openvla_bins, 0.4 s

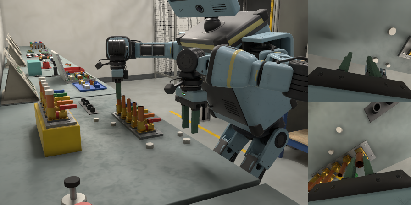R -155 -29 1371, 1 97 25, -8 -24 97, 21. L 112 75 974, 1 97 25, -42 -23 88, 44. Base. Camera 408, -1 -97 -25

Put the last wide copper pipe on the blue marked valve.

128 127 128 128 128 128 83 128 128 128 128 128 128 101 128 128 128
